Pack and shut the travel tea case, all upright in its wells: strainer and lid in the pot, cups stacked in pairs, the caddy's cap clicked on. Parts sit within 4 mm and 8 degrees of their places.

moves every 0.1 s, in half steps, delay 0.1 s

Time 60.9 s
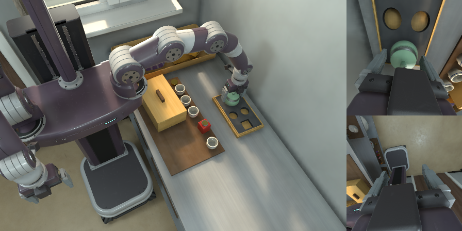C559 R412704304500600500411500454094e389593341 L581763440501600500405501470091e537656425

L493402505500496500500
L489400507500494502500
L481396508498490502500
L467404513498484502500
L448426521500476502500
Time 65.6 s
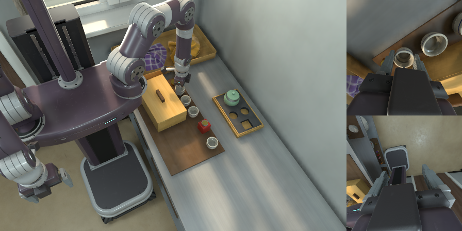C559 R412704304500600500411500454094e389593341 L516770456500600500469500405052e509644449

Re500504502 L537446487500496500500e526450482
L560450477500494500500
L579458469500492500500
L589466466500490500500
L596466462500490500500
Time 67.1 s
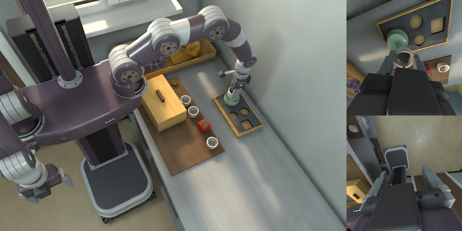C559 R412704304500600500411500454094e389593341 L581747432499600500493500400052e536639420

L567548472
L550560480500496496500
L529558489500496496500
L510546495
L502532500
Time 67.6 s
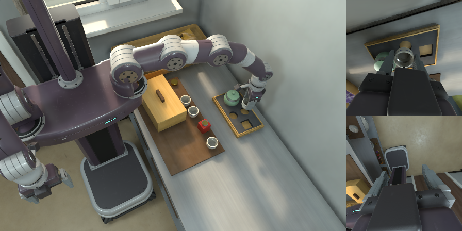C559 R412704304500600500411500454094e389593341 L597760426499600501500501400052e542663415

L498524500
L496514500
hold
hold
hold
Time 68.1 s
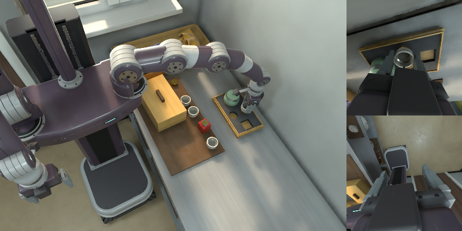C559 R412704304500600500411500454094e389593341 L598766425500600501500501400052e542669415

hold
L498500500
L498504498
L498508496
L498508496
L498508498
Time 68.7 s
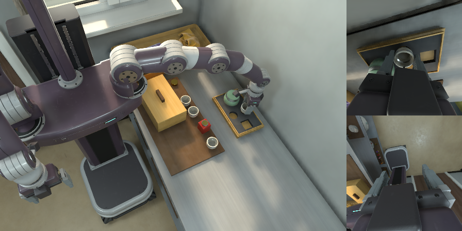C559 R412704304500600500411500454094e389593341 L598768425500600501500501400052e542671414

L498508500
L498508500
L498510500
L500510498
L498508498
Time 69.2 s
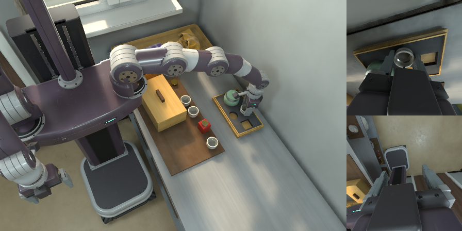C559 R412704304500600500411500454094e389593341 L598771425500600501500501400052e542674414

L498506498
hold
hold
L498498500
hold
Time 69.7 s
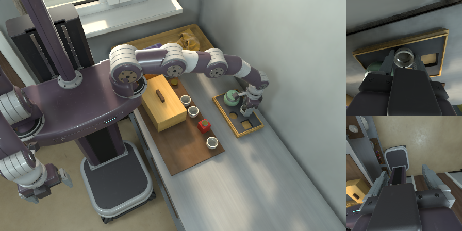C559 R412704304500600500411500454094e389593341 L598772425500600501500501400052e541677414

hold
hold
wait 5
L498498500500500500516
hold
hold
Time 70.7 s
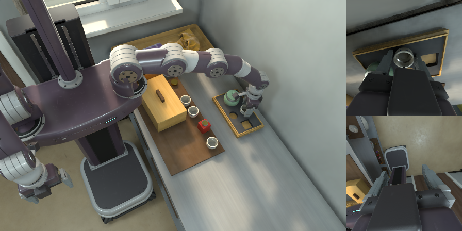C559 R412704304500600500411500454094e389593341 L598772425500600501500501400068e541676414

hold
L496488500
L494472499
L492450499
L490428499
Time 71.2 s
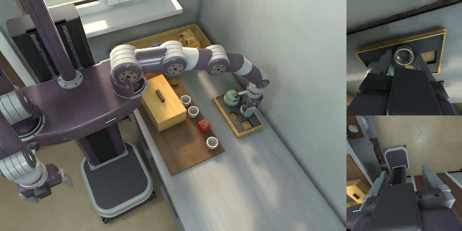C559 R412704304500600500411500454094e389593341 L598768425500600501500501400068e542672414

L482410498
L470402499500502500500
L450410500500506502500
L428426496500508502500
L410450494500508502500
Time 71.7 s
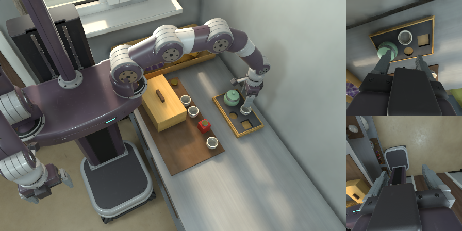C559 R412704304500600500411500454094e389593341 L589745424501600501497501400068e539644414

L400478495500508502500
L394502494500510502500
L392520492500510504500
L394530492500508504500
L394536492500508502500
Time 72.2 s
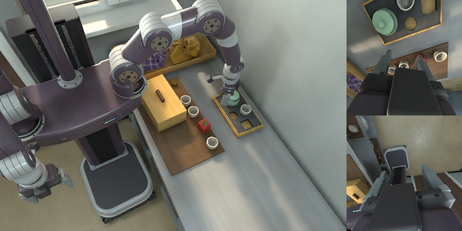C559 R412704304500600500411500454094e389593341 L562744423501600501488501401068e529626415

L398540493500510502500
L402542495500510502500
L412546494500508500500
L430554494500506500500
L454556496
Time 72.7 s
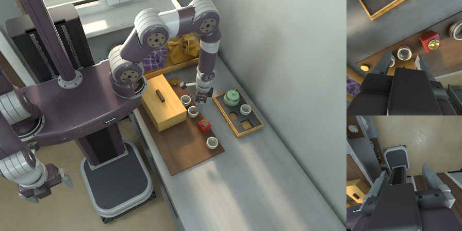C559 R412704304500600500411500454094e389593341 L536757421500600501480501402068e526629418

L476546496500502500500e515544507
L490528497e514528505
Le506512503
L498500500
hold
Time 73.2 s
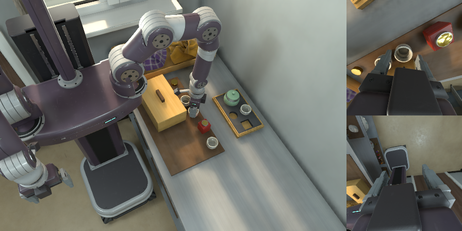C559 R412704304500600500411500454094e389593341 L532766421500600500479501402068e529638420

hold
Re493510511 L498512500
L498524498
L496524500
L496520502
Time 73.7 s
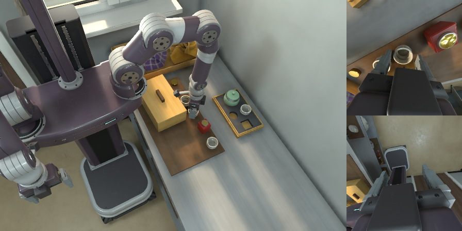C559 R412704304500600500411500454094e388594343 L531769421500600501479501402068e529641420

hold
L498502500500500500500
hold
hold
L500498500500500500473
hold
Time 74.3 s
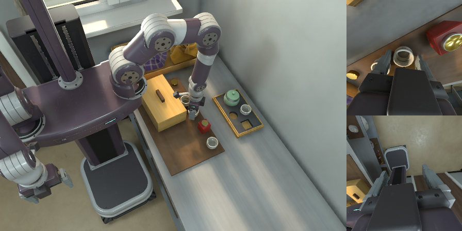C559 R412704304500600500411500454094e388594342 L531772421500600500479500402068e530644421

hold
hold
L498494500
L498478500
L504460502
L530446505
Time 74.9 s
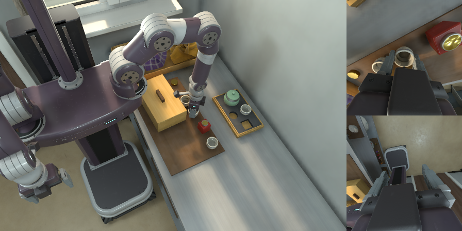C559 R412704304500600500411500454094e388594342 L531770421500600500479500402051e529642420

Re500502500 L558442503e507452489
L584454504
L602468505
L606476506
L606476506
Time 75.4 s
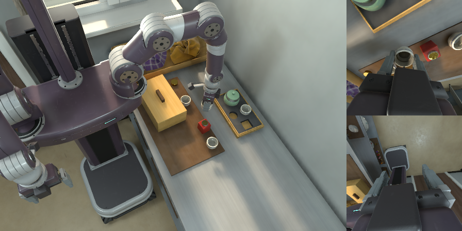C559 R412704304500600500411500454094e388594342 L549757422499600500479500402051e530633417

L604480507
L606482508
L606486506
L604490503
L594502502
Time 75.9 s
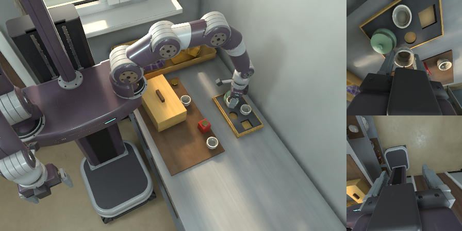C559 R412704304500600500411500454094e388594342 L579752424499600500479500402051e537641415

L580514505
L554528505
L524538504
L506534503
L500524502
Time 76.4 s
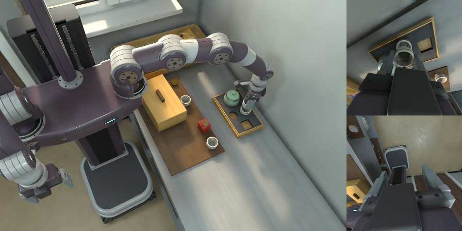C559 R412704304500600500411500454094e388594342 L597758425499600500479500402050e542660414

hold
L496502500
hold
hold
hold
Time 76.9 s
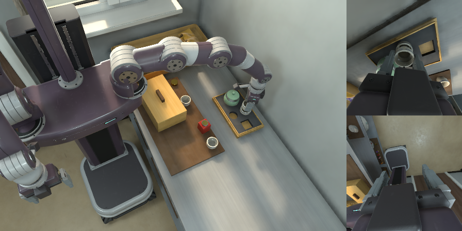C559 R412704304500600500411500454094e388594342 L597761425500600500479500402050e542664414

hold
L498502500
L496506500
L496508500
L498508502
L498508502
L498508500
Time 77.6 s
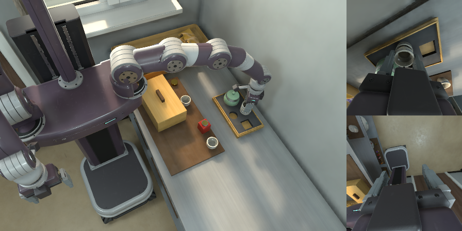C559 R412704304500600500411500454094e388594342 L597763425500600500479500402050e542666415

L498510500
L498508500
L498506500
L498504500
hold
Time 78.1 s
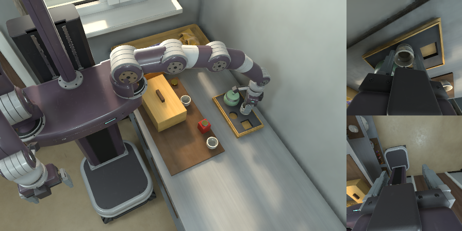C559 R412704304500600500411500454094e388594342 L597766425500600500479500402050e542669415

L496500500
hold
L496500500500500500517
hold
L498500500
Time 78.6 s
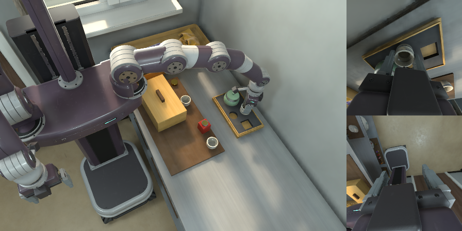C559 R412704304500600500411500454094e388594342 L597767425500600501479501402059e542669414

hold
hold
L498486500
L496468500
L492444501
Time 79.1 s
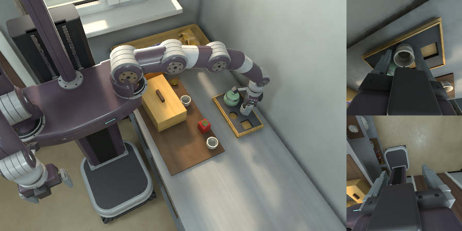C559 R412704304500600500411500454094e388594342 L597766425500600501479501402067e542668414

L488424503
L478412504500496500500
L461412507500494502500
L439420511500494502500
L418440515500492502500
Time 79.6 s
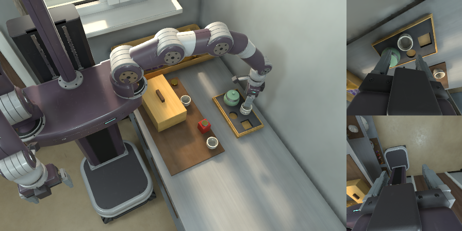C559 R412704304500600500411500454094e388594342 L594749426501600501481501402067e539646415

L404466515500488502500
L400490513500488502500
L396506513500488502500
L394518515500488502500
L394526519500488502500
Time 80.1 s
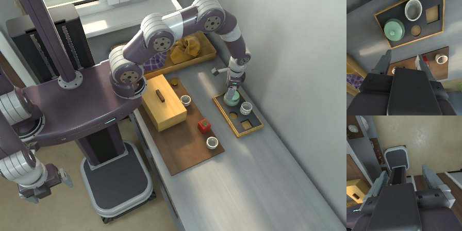C559 R412704304500600500411500454094e388594342 L571739430501600501490501401067e528626418

L400528519500488502500
L404530517500488502500
L402532513500488502500
L405536511500488502500
L409542512500488500500
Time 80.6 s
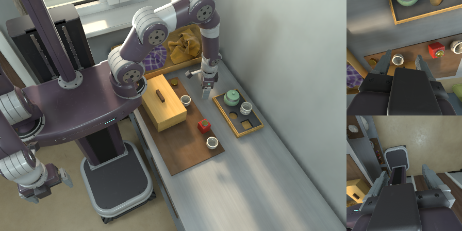C559 R412704304500600500411500454094e388594342 L541748435500600500502500400067e521624426

L421546513500490500500
L439550511500494500500
L463550507
L488540503500498500500
L498526500
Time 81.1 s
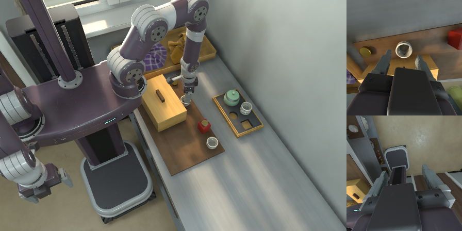C559 R412704304500600500411500454094e388594342 L522761438500600500510500400067e519634436

hold
hold
hold
hold
Re495510510 L500514500
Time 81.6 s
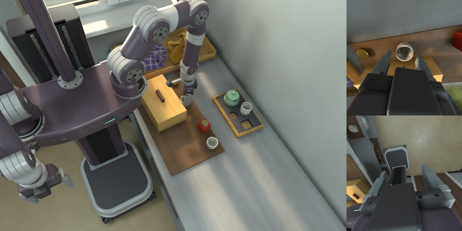C559 R412704304500600500411500454094e388594342 L522765438500600500510500401067e520638437

L500528500
L500528498
L500520498
L498510498
hold
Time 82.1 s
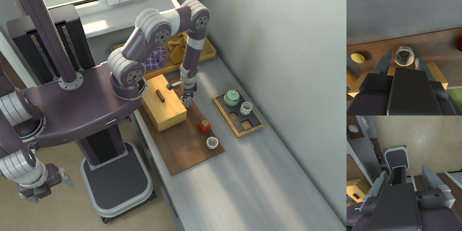C559 R412704304500600500411500454094e388595344 L522770438500600500510500401067e521644438

hold
hold
L498498500500500500473
hold
hold
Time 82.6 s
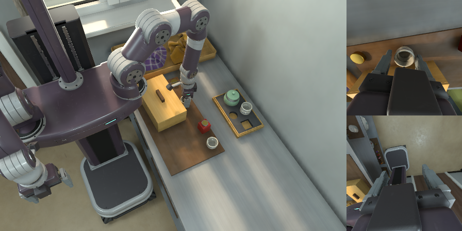C559 R412704304500600500411500454094e388595344 L522771438500600500510500401052e521644438

hold
L500496498
L502482498
L508464497500498500500
L529452489500490500500
L550452480500482500500
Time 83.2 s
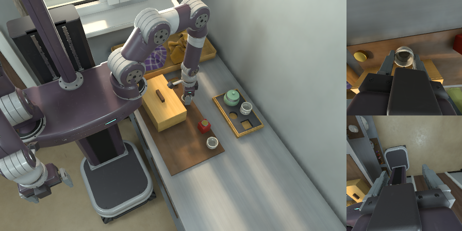C559 R412704304500600500411500454094e388595344 L524766438500600500512500401051e521640436

L571464474500476500500
L587478470500470500500
L593486466500466500500
L596490464500464500500
L598488463498464498500
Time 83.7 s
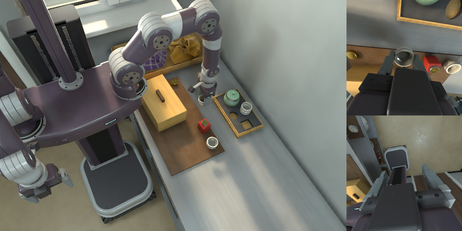C559 R412704304500600500411500454094e388595344 L546759430499600501539501408051e527634424

L600486463498466498500
L597490467500466498500
L593498470500466498500
L587510472498468498500
L572520476498474498500
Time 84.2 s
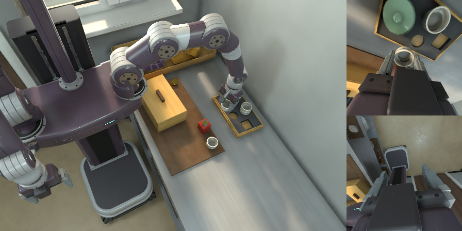C559 R412704304500600500411500454094e388595344 L570757421499600501564501423051e535640414

L543530486500484498500
L519534494500492498500
L506528499
L502520502
hold
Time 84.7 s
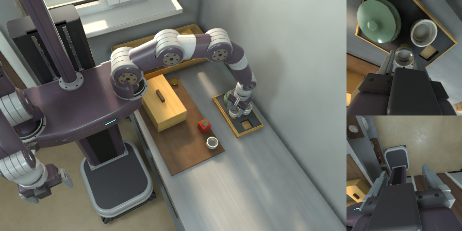C559 R412704304500600500411500454094e388595344 L582765418499600500574501433051e540652412

hold
L498498500
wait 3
L500498500
L500502498
L500506498
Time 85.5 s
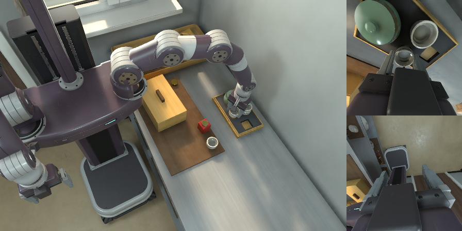C559 R412704304500600500411500454094e388595344 L582766418499600500574500433051e540654412

L500508500
L500508500
L500508502
L498510502
L498510500
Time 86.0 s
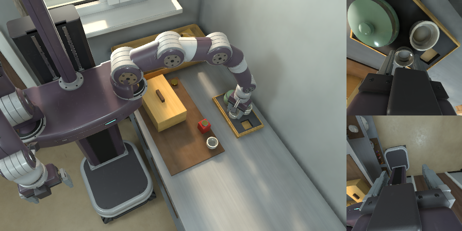C559 R412704304500600500411500454094e388595344 L583769418499600500574501433051e540656412

L498510500
L498508500
L498498500
hold
L500500500
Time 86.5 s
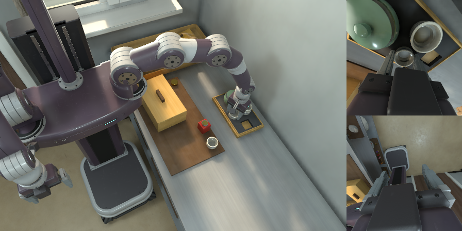C559 R412704304500600500411500454094e388595344 L582771418500600500574500433051e541658412

hold
hold
hold
L498498500
hold
